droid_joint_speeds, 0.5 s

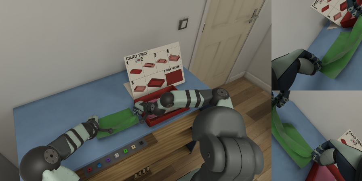R joints 101 40 83 111 59 32 -31, 558 -104 104, 17 13 -98, 98 12 18, 0, tips 12 38 102, 18 46 105, 4 44 104, -11 42 103. L joints 134 23 32 108 21 13 -24, 573 120 112, 13 -9 -99, -96 24 -15, 0, tips 12 -38 102, 18 -47 105, 3 -46 104, -11 -43 103. Torso joints 735. Base. Camera 15 195 911, 62 -33 -71, -47 -88 0

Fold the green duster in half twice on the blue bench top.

[-0.25, 0.31, 0.17, -0.18, -0.47, -0.59, -0.23, 1.00, 0.000, 0.000, 0.000, 0.000, 0.000, 0.000, 0.000, 0.000, 0.000, 0.000, 0.000, 0.000, -0.01, -0.05, 0.02, -0.20, 0.06, -0.36, 0.01, 1.00, 0.000, 0.000, 0.000, 0.000, 0.000, 0.000, 0.000, 0.000, 0.000, 0.000, 0.000, 0.000, 0.005, 0.000, 0.000, 0.000]
